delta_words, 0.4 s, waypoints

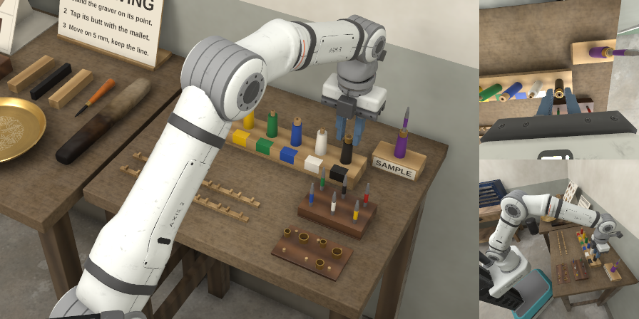R 207 938 1086, 0 100 0, 87 0 -49, 23. Base. Camera 1039, 0 68 74, 100 1 0

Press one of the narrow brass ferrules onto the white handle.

R left 4 up 8 near 6 ccw 1 open 4 B499500500
